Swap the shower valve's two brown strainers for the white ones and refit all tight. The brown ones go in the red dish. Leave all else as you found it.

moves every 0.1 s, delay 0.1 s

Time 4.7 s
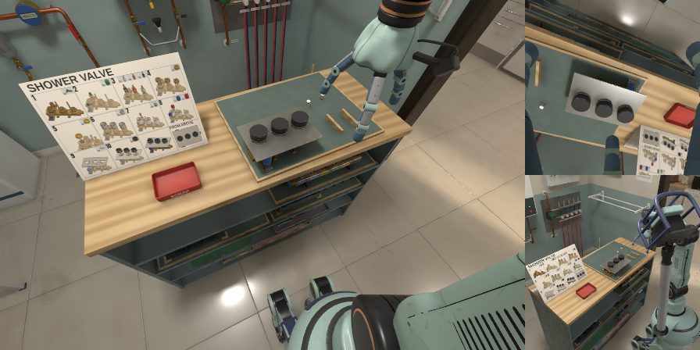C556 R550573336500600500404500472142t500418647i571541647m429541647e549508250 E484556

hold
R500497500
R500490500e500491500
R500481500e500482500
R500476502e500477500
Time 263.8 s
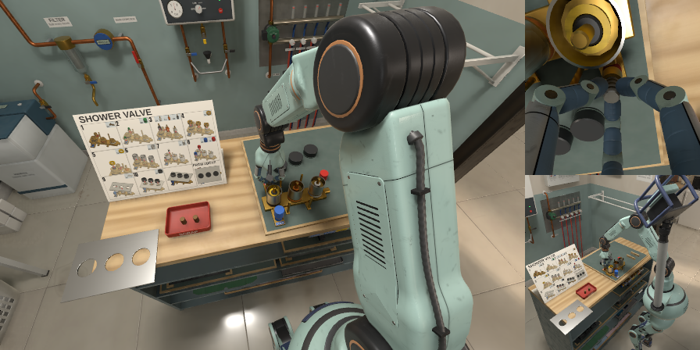C552 R508651361500600499415501553010t500486646i511506646m488507646e532531302 E483552

R500504500
hold
hold
Rt500505497i494497497m506496497
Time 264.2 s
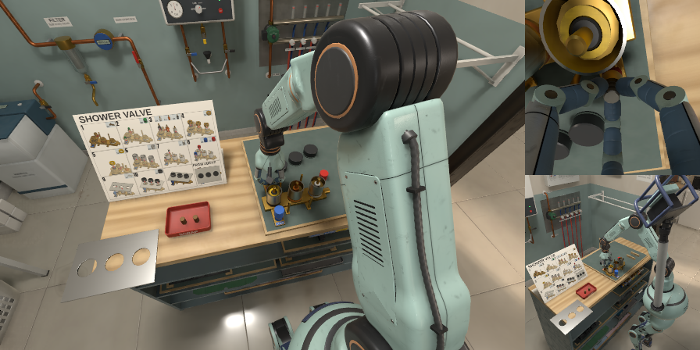C552 R508653361500600499415500553010t500486646i511506646m488507646e531532303 E483552

Rt500499500i499500500m501500500
Rt500498500i502501500m498501500
Rt500496500i504502500m496502500
Rt500494500i506504500m494504500
Ri506504500m494503500
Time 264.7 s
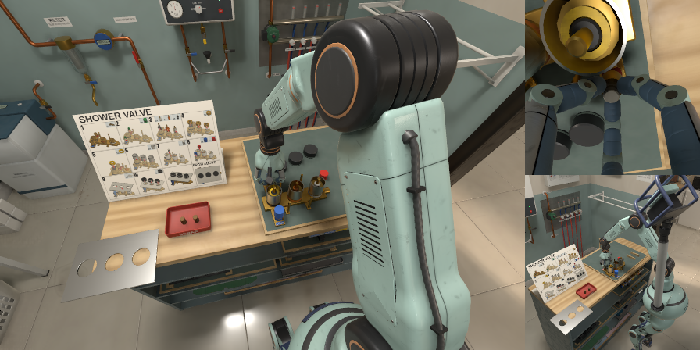C552 R508653361500600499415500553015t500484646i513507646m486508646e531532303 E483552

Rm497502500
hold
R500495500
R500486500m500500501
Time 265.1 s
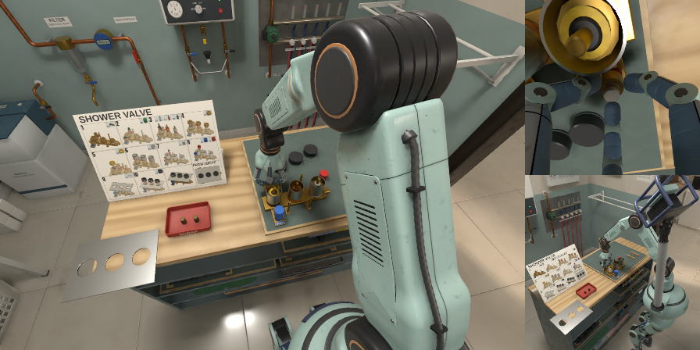C552 R508653361500600499415500553027t500479646i519511646m481511646e531532303 E483552

R500473501t500498501i502501501m498501501
R501460501t500498500
R514460504t500498500
R535471510i501501500
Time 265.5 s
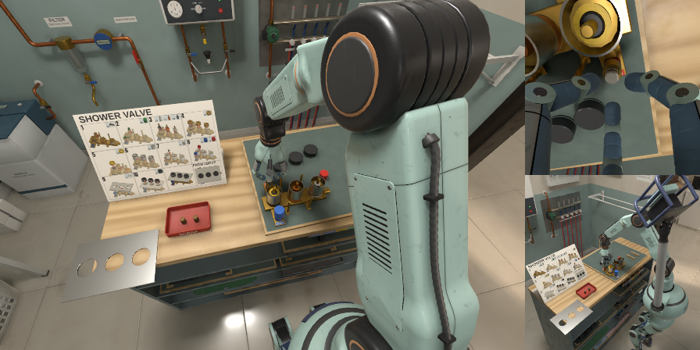C552 R508642362500600500415500553030t500477647i520511647m480511647e533527298 E483552

R551484514t500497500i502501500m498501500
R558494516t500498500
R560498516t500496500i503502500m496502500
R560500516
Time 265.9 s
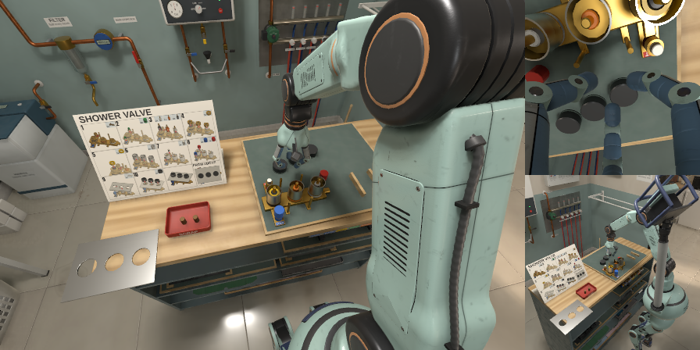C552 R530634368500600499415500553034t500474646i522512647m478513647e544525297 E483552

R559504516t500496500i504502500m496502500
R558510515
R544520512
R523535506
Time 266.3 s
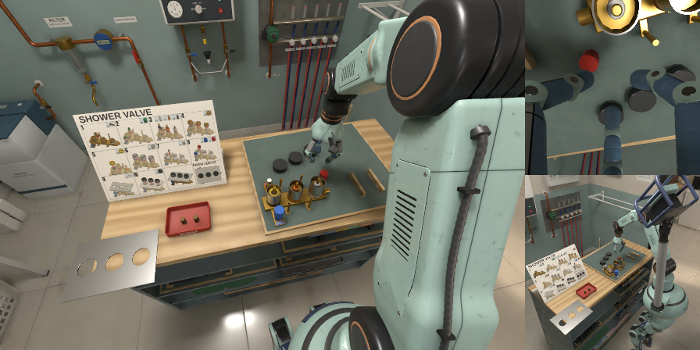C552 R553636374499600499415500553042t500470646i525514647m475514647e550527301 E483552

R507539502
R501531500
R499518499
R499508499
